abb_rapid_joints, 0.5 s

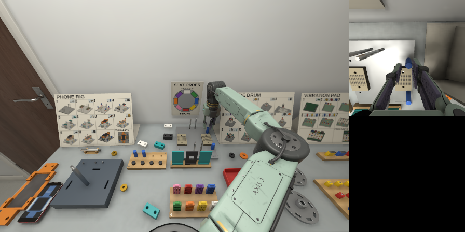R joints 57 100 -90 73 -81 93 17, 805 -206 74, 0 0 -100, -1 -100 0, 26. Torso joints 612. Base. Head 0 36. Camera 243 0 558, 81 0 -59, 0 -100 0
MoveAbsJ [56.5,100.0,-89.6,73.2,-80.8,93.2,17.5], vmax, fine, tool0;
g_MoveTo 25.8;
Set_torso [612.3];
Set_base [0.0,0.0,0.0];
Set_head [0.0,36.0];

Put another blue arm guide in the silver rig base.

MoveAbsJ [58.1,103.1,-85.5,91.3,-76.5,94.2,34.7], vmax, fine, tool0;
g_MoveTo 27.0;
Set_torso [610.0];
Set_head [0.1,36.0];
